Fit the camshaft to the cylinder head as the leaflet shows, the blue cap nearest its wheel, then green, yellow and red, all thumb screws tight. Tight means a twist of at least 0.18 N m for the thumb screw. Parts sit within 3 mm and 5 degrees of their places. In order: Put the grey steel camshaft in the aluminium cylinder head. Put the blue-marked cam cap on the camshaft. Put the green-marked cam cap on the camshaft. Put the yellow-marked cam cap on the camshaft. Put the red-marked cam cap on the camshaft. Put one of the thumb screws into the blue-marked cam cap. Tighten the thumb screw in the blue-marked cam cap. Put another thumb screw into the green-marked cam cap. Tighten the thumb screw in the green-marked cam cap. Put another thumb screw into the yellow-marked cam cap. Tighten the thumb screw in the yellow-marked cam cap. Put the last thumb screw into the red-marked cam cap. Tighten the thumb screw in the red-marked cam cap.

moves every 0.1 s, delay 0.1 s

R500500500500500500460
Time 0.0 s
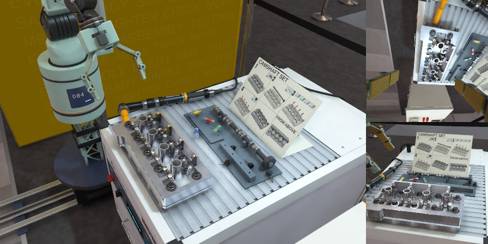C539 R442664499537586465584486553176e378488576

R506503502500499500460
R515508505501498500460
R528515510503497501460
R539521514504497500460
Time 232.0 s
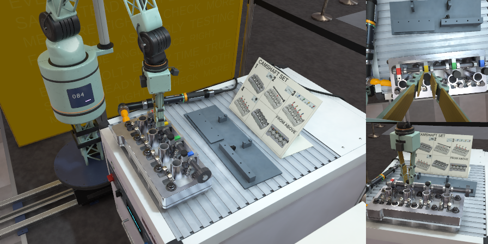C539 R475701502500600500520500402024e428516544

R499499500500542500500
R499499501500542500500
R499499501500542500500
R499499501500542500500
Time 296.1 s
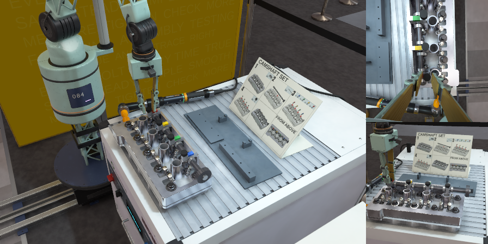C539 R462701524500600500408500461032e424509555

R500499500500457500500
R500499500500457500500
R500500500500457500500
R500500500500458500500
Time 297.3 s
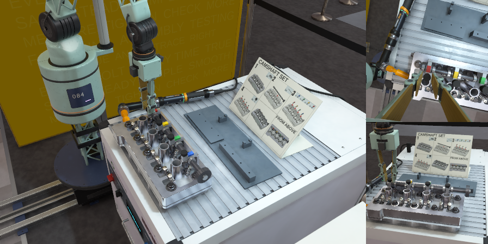C539 R462701524500600501562501422032e424509555

R500500500500457500500
R500500500500457499500
R500499500500458499500
R499499500500458500500
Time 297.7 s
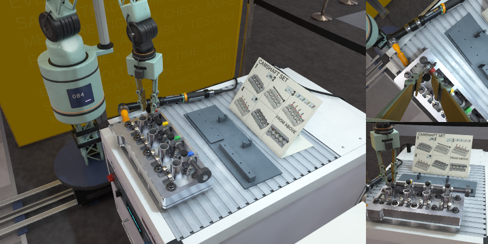C539 R462701524500600501596500472032e424509555

R500500500499458500500
R500500500500458500500
R500500500500458500500
R500500499500469500500
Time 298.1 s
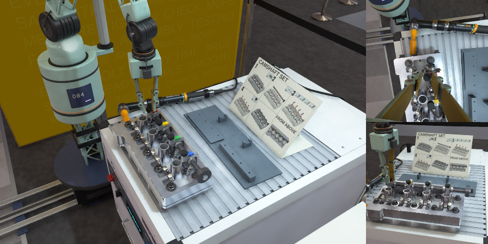C539 R462701524500600500597500524032e424509555

R500500500500486500500
hold
R500500500500501500468
hold
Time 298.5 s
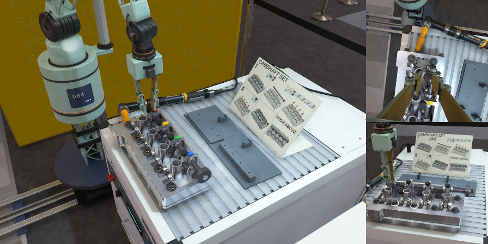C539 R462701524500600500586500550032e424509555

hold
hold
hold
R500500500500512500500
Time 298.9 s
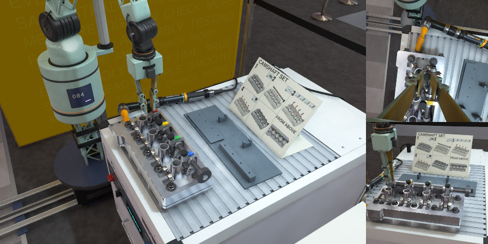C539 R462701524500600500587500550024e424509555

R500500500500529500500
R500500500500540500500
R500500500500542500500
R500500500500542500500
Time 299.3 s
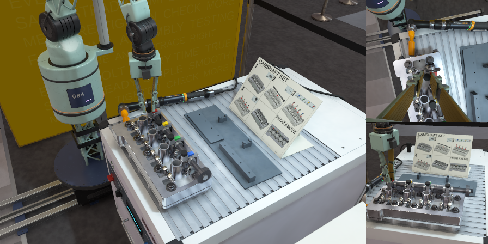C539 R462701524500600500599500510024e424509555

R500500500500542500500
R500500500500543500500
R500500500500543500500
R500500500500542500500
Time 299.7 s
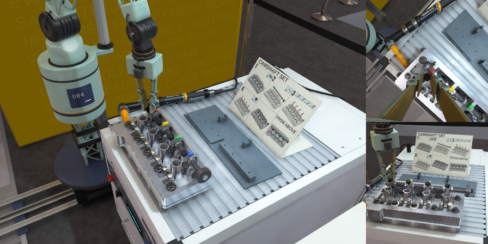C539 R462701524500600500587500451024e424509555

R500500500500542500500
R500500500500543500500
R500500500500543500500
R500500500500542500500
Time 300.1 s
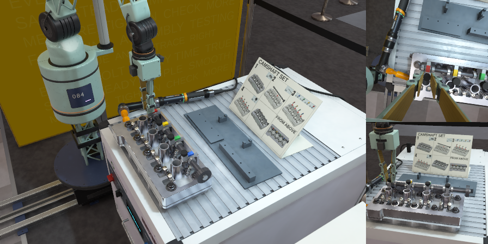C539 R462701524500600500544500410024e424509555

R500500500500542500500
R500500500500543500500
R500500500500543500500
R500500500500542500500
